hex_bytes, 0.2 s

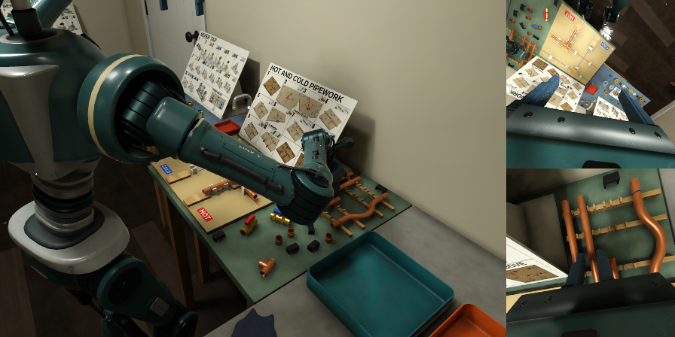R 244 639 820, 38 88 27, 57 0 -82, 22. L -183 172 957, 0 100 0, -85 0 53, 110. Base. Camera 683, 0 58 82, 100 -1 0

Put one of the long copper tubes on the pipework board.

7FA7FE80D800800800CD9800800800800800800000800800800
